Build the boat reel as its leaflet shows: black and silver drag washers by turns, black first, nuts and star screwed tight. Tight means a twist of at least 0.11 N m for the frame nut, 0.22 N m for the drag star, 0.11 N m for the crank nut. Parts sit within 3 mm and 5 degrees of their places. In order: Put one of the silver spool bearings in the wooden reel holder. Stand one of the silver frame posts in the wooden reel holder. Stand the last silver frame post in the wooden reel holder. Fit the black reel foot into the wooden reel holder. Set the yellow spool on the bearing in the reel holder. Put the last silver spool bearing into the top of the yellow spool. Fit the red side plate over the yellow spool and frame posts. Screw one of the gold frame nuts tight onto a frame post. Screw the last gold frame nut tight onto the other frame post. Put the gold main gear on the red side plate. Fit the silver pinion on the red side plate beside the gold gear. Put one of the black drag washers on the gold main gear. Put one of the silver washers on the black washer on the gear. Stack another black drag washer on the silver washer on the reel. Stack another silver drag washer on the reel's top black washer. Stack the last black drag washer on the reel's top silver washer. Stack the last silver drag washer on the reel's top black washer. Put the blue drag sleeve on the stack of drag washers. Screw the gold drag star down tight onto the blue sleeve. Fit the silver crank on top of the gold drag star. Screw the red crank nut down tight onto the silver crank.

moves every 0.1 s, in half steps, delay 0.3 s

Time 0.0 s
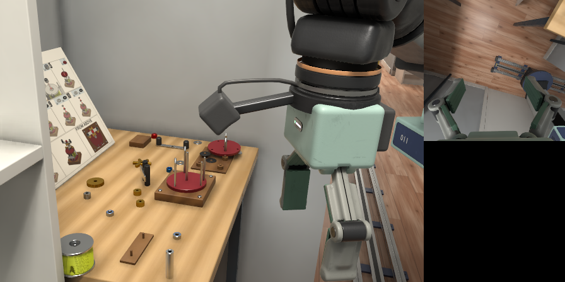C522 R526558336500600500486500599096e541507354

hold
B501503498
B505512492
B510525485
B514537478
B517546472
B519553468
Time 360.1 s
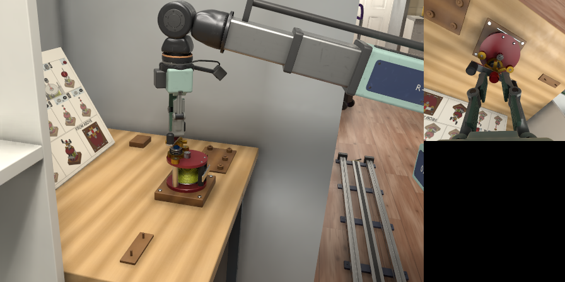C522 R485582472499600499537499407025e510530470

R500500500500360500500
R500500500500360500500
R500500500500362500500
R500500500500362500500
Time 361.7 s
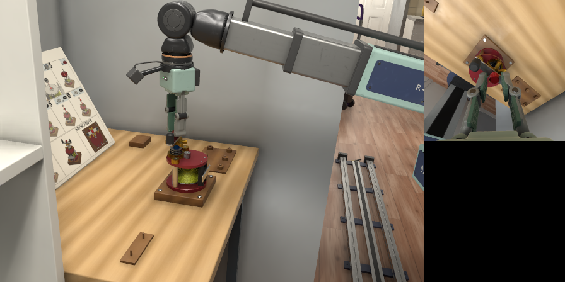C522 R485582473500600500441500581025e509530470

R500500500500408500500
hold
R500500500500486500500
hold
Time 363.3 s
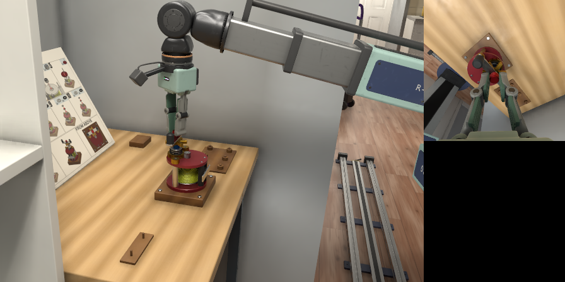C522 R486582473501600500443500582017e509530470

R500500500500640500500
R498500498500640500500
R498500498500640500500
R498500498500640500500
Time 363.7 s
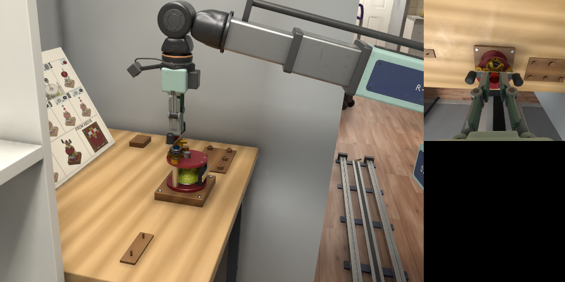C522 R486582473501600500525500597017e510530470

R498500498500640500500
R498500498500638500500
R498500498500638500500
R498500498500640500500
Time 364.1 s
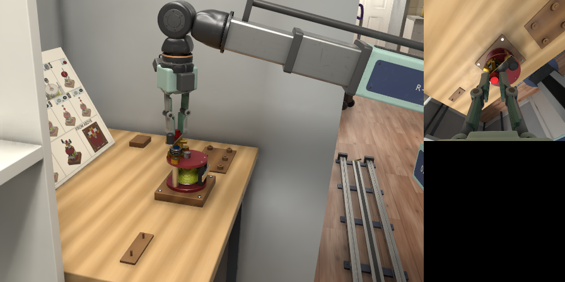C522 R486582473500600500590500544017e510530470

R496500497500640500500
R496500499500640502500
R496500499500638502500
R498500500500632502500
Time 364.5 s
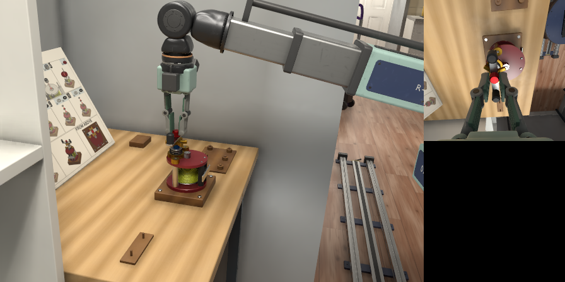C522 R485582473500600500592500462017e509530470

R498500500500592500500
R498500500500548500500
hold
hold
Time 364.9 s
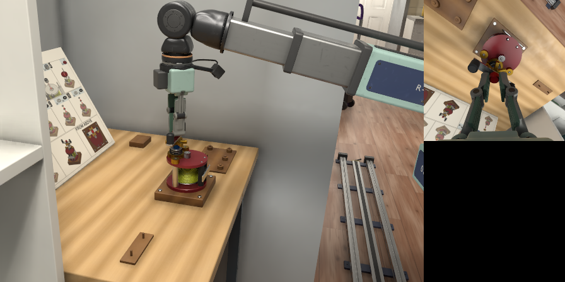C522 R485582473500600500533500406017e509530470

hold
R498500500500498500515
R498500500500498500508
hold
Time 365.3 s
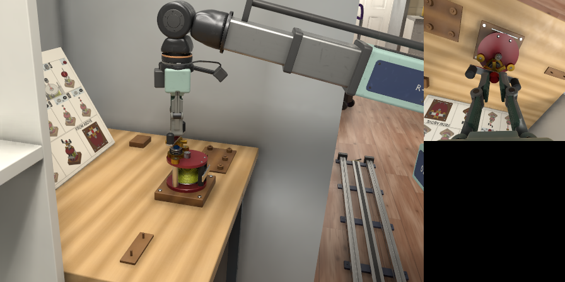C522 R485582473500600500512500401017e509530470

hold
hold
hold
R500500500500492502500
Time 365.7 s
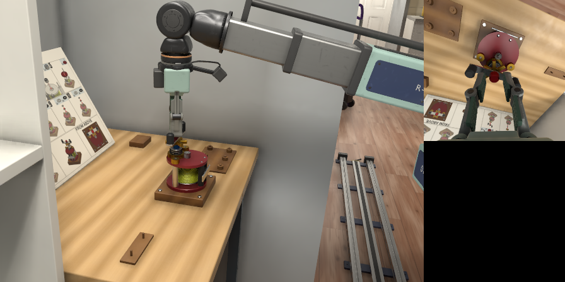C522 R485582473500600500513500401025e509530470

R500500500500452500500
R500500500500408500500
R500500500500376500500
R500500500500364500500
R500500500500362500500
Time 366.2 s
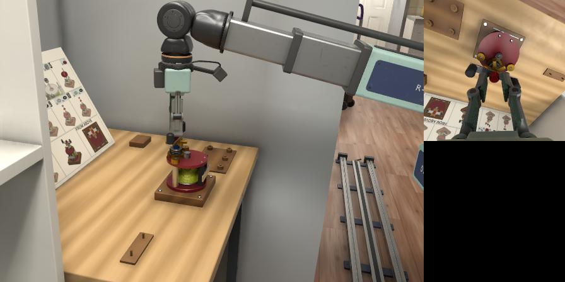C522 R485582473500600500521500402025e509530470

R500500500500360500500
R500500500500360500500
R500500500500360500500
R500500500500362500500
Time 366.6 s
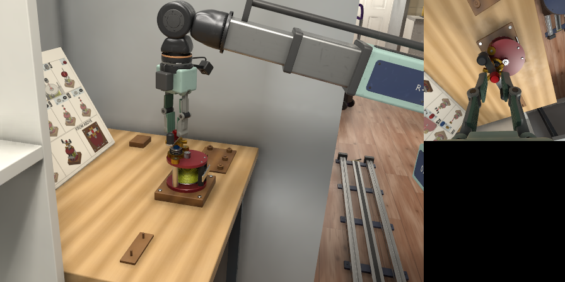C522 R485582472500600500584500446025e509530470

R500500500500362500500
R500500500500362500500
R500500500500360500500
R500500500500360500500
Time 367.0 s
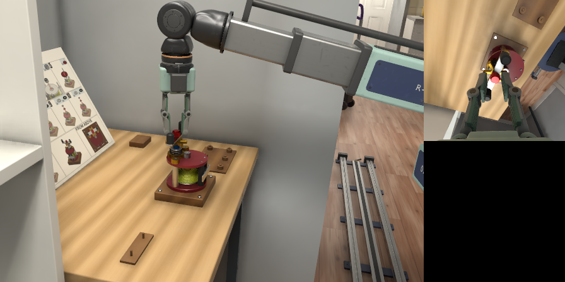C522 R485582472500600500596500528025e509530470

R500500500500360500500
R500500500500360500500
R500500500500360500500
R500500500500362500500
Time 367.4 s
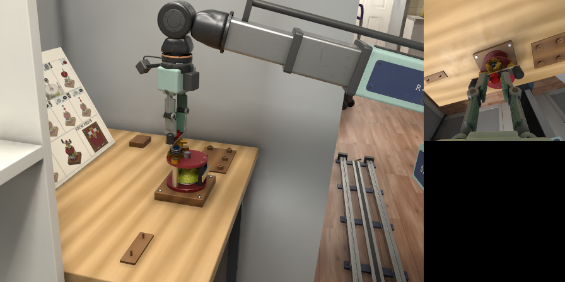C522 R486582473500600500542500591025e510530470

R500500500500362500500
R500500500502360500500
R500500500502360500500
R500500500500360500500
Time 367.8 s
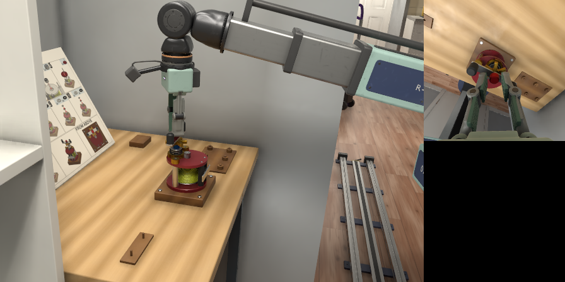C522 R485582473500600500459500591025e509530470

R500500500500368500486
R500500502500408500500
R502500500500454500500
R498500502
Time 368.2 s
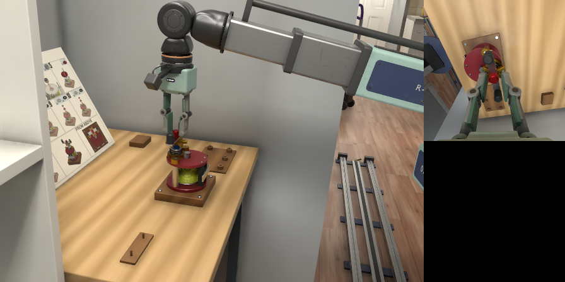C522 R485582473500600500402500519025e509530470

R498500502500506500500
R498500502500548500493
R498500502500594500504
R498500502500626500500
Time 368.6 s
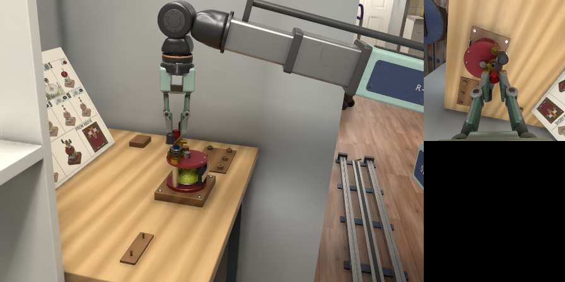C522 R485582473500600500401500489017e510530470

R498500500500638500500
R498500500500640500500
R498500500500642500500
R498500500500640500500
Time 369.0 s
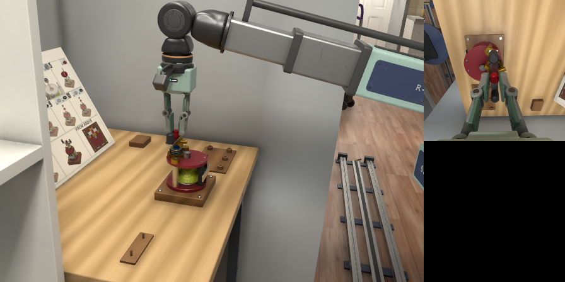C522 R485582473500600500405500533017e510530470

R498500500500640500500
R498500500500638500500
R498500500500640500500
R498500500500640500500
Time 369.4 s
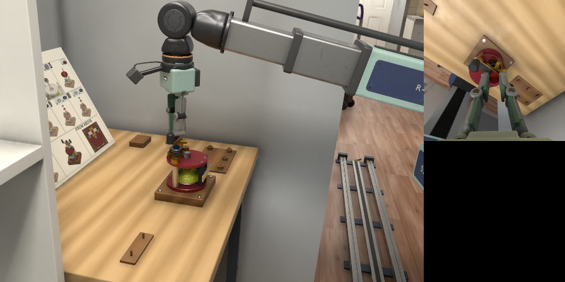C522 R486582473500600500463500593017e510530470

R498500500500640500500
R498498500500638500500
R498498500500638500500
R498498500500640500500
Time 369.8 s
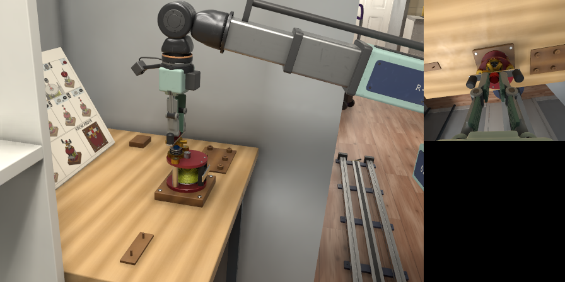C522 R486582473501600500546500589017e509530470

R498498500500640500500
R498498500500640500500
R498498500500640500500
R498498500500640500500
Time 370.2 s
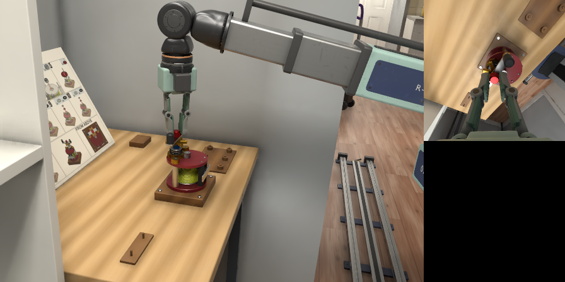C522 R486582473501600500597500525017e509530470

R498498500500640500500
R498500500500638500500
R498500500500630500514
R498500500500592502508
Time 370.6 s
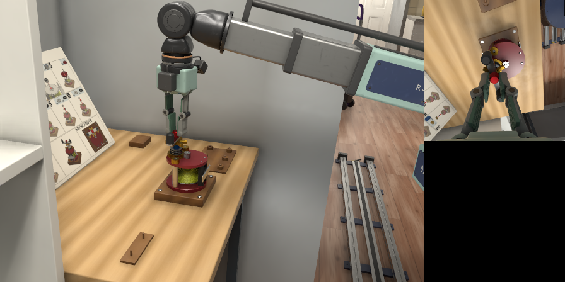C522 R485582473500600499582499443017e509530470

hold
R500498498500516500500
hold
R500500500
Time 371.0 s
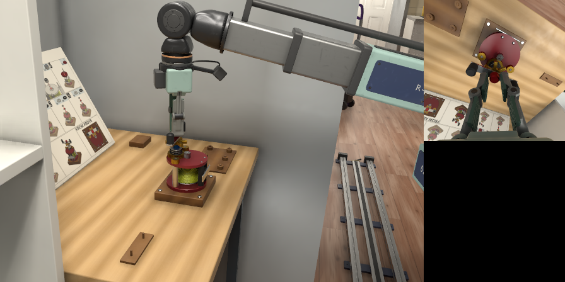C522 R485582473500600499520499402030e509530470

R500500500500492500500
R500500500500452500500
R500500500500406500500
R500500500500374500500
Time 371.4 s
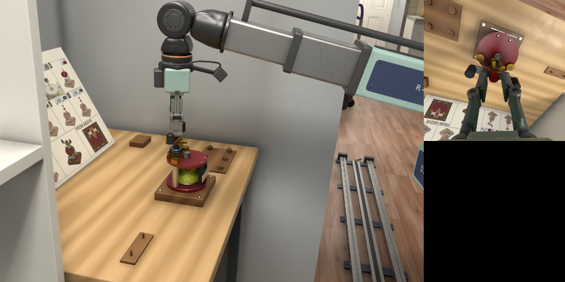C522 R485582473500600499512499401025e509530470

R500500500500364500500
R500500500500362500500
R500500502500362500500
R500502502500360500500
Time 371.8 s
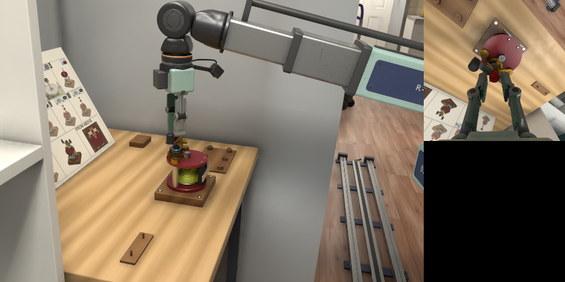C522 R485582472500600499555499416025e509530470

R500502502500360500500
R500500500500360500500
R500498500500360500500
R500498500500362500500
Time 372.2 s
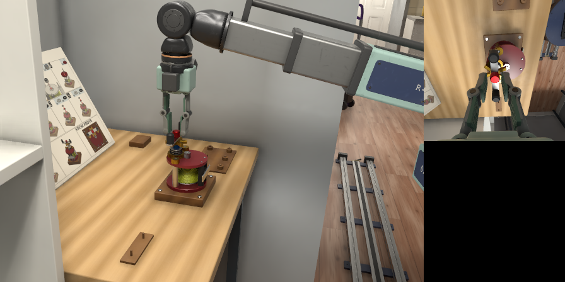C522 R485582473500600499599500485025e509530470

R500500500500362500500
R500500500500360500500
R500500500500360500500
R500500500500360500500
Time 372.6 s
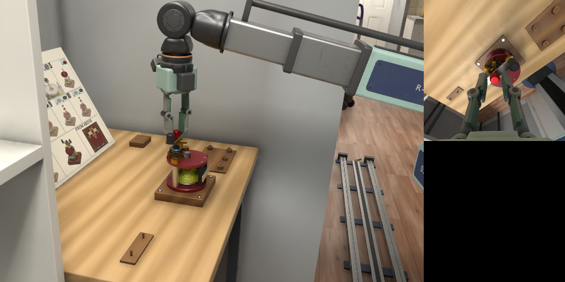C522 R486582473501600500576500565025e509530470

R500500500500362500500
R500500500500362500500
R500500500500360500500
R500500500500360500500
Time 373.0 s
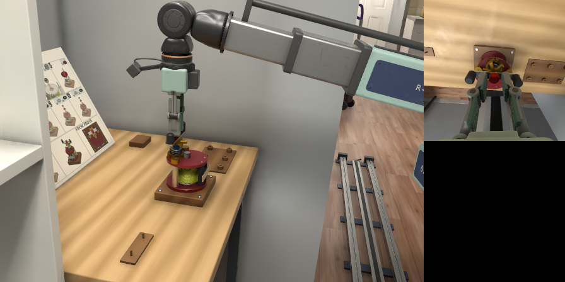C522 R486582473500600500501500600025e509530470

R500500500500360500500
R500500500500360500500
R500500500500368500500
R500500500500408500500
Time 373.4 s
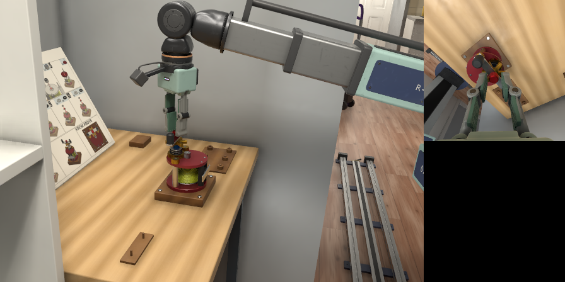C522 R485582474500600500425500566025e509530470

hold
R500500500500486500500
hold
hold
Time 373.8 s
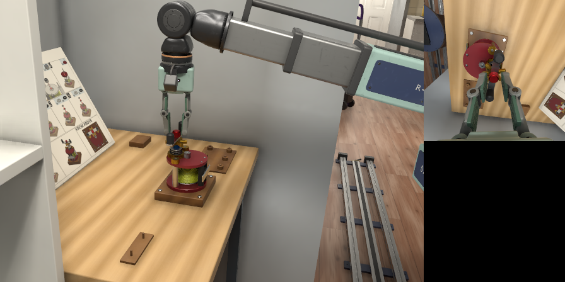C522 R485582474500600500400500492025e509530470

R500500500500500500486
hold
hold
hold
hold
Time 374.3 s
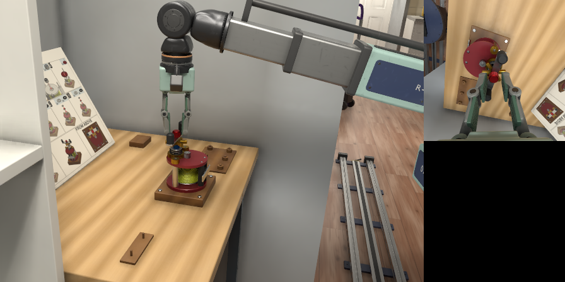C522 R485582474500600500401500489025e509530470

hold
R498500500500508500493
R500500500500548500500
R500500500500592500500
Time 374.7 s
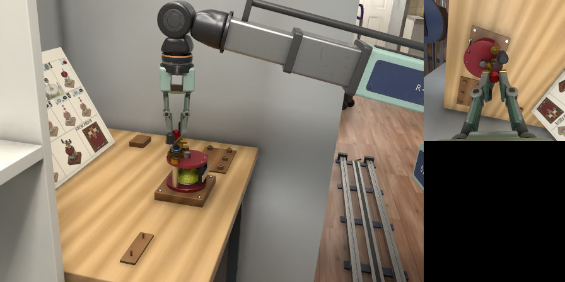C522 R485582474500600500401500489017e509530470

R500500500500624500500
R498500500500636500500
R498500500502640500500
R498502500502640500500
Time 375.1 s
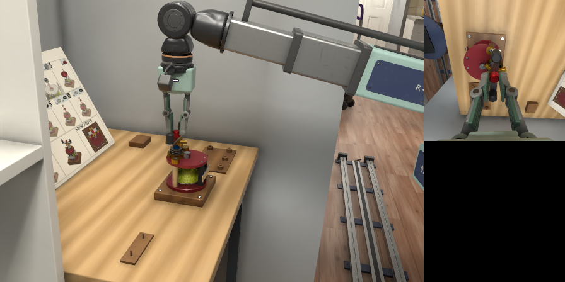C522 R485582474500600500403500523017e509530470

R498500500500640500500
R496500499500640502500
R496500499500640502500
R496500499500638500500
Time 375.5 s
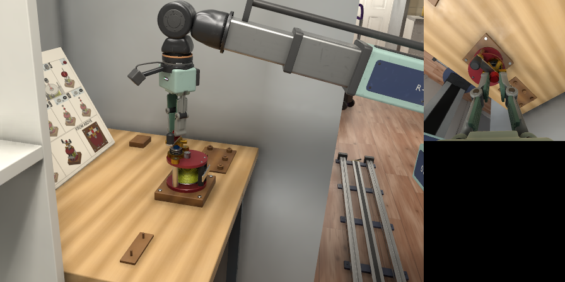C522 R486582473501600501453500588017e509530470

R496500499500638500500
R496500499500640500500
R496500499502640502500
R498500500502640500500
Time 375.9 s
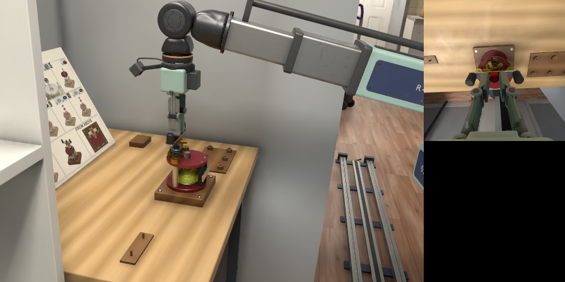C522 R486582473501600500535500593017e510530470

R498500500500640500500
R498500502500640500500
R498500502500640500500
R498500502500638500500
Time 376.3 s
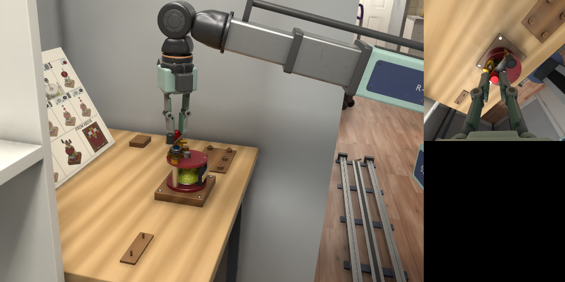C522 R486582472501600500594499535017e509530469

R498500502500638500500
R498500502502640500500
R500500502502640500500
R500500502502632500515
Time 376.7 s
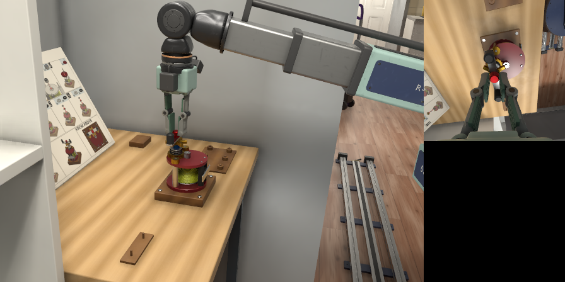C522 R485582472500600499588499452017e509530470

R500500502500592500508
hold
R500500500500514500500
hold
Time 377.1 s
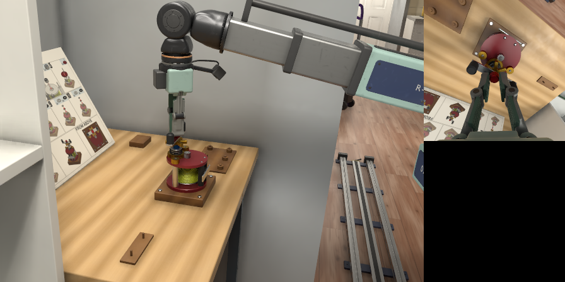C522 R485582473500600500525500403020e509530470

hold
R500500498500492500500
R500500498500452500500
R500500500500408500500
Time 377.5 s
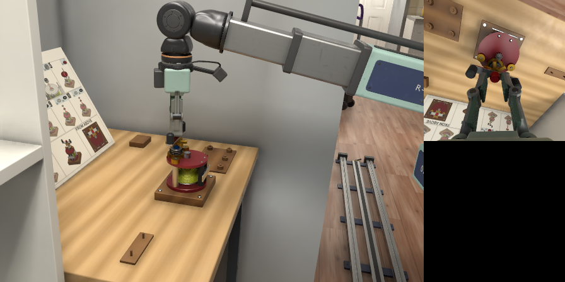C522 R485582473500600500513500401025e509530470

R502500500500376500500
R502500500500364500500
R500500500500362500500
R500500500500360500500
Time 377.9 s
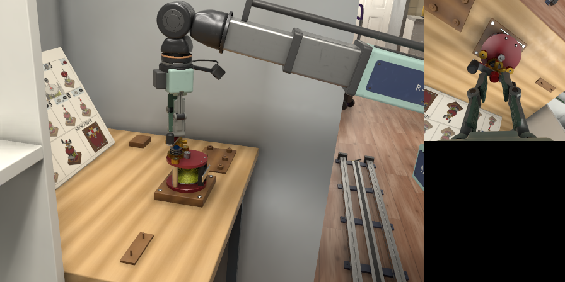C522 R485582473500600500546500411025e509530470

R500500500500360500500
R500498500500360500500
R500498500500362500500
R500500500500362500500
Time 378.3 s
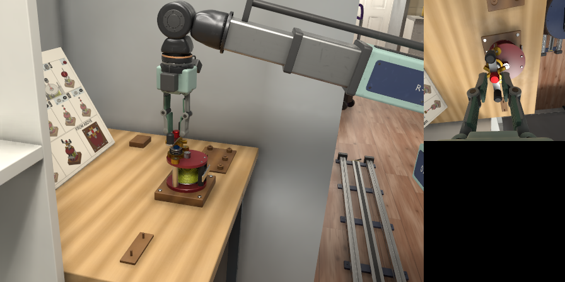C522 R485582472500600500597500475025e509530470

R500500500500360500500
R500500500500360500500
R500500500500360500500
R500500500500362500500
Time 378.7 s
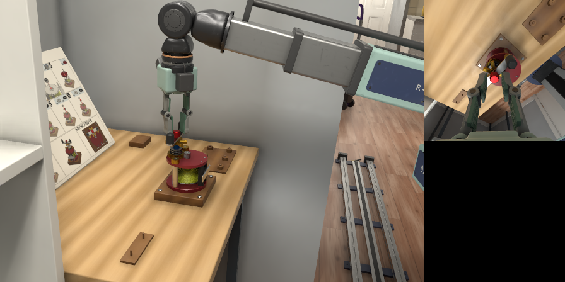C522 R486582473500600500583500556025e510530470

R500500500500362498500
R498500502500360498500
R498500500500360500500
R500502500500360500500
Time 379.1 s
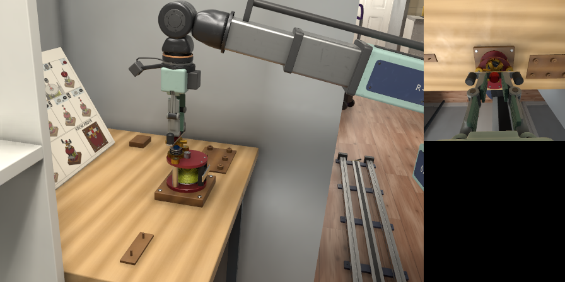C522 R486582473500600500501500600025e510530470

R500502498500362500500
R500500500500360500500
R500500500500360500500
R500500500500368500486
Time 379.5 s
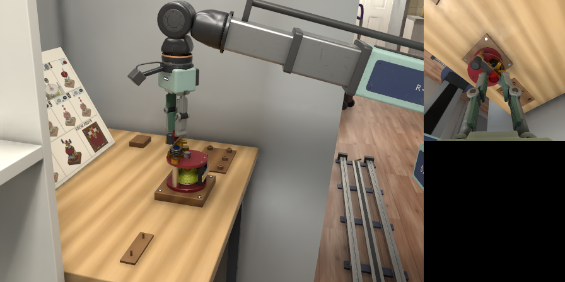C522 R485582473500600500433500574025e509530470

R500500500500408500500
hold
hold
R498500500500506500500
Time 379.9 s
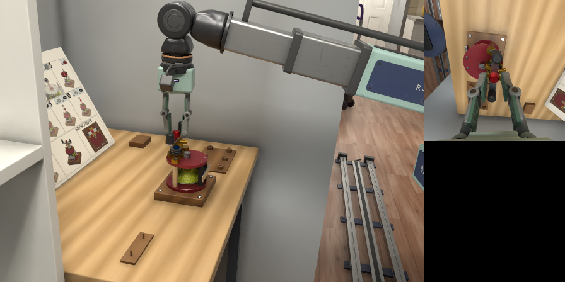C522 R485582473500600500400500501019e509530470

R498500500500546500493
R498500500500592500504
R498500500500626500500
R498500500500638500500
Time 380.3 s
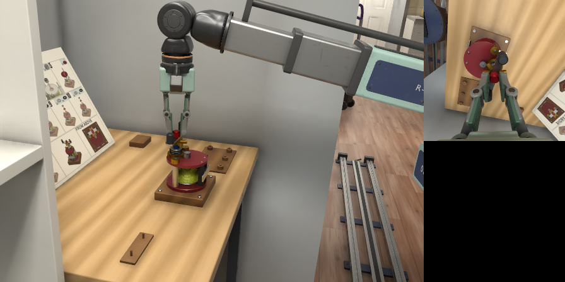C522 R485582473500600500400500492017e509530470

R498500500500642500500
R498500500500642500500
R498500502500642500500
R498500502500640500500
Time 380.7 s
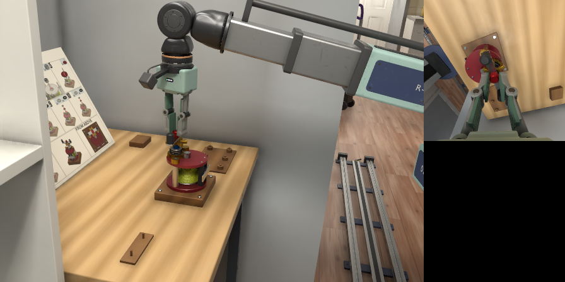C522 R485582473500600500420500560017e509530470

R498500502500642500500
R498500502500642500500
R498500502500642500500
R498500502502642500500
